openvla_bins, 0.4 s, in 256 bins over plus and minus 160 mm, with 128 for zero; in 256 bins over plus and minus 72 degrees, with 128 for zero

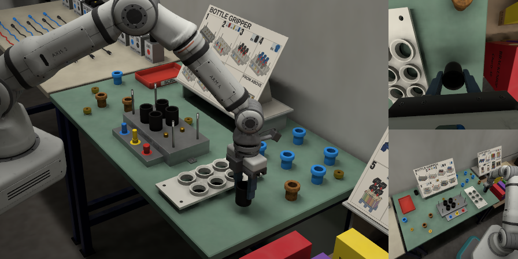R 134 160 1407, 0 87 50, 56 42 -72, 43. Base. Camera 1731, 1 -87 -50

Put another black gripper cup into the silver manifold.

128 119 123 128 128 128 78 128 128 128
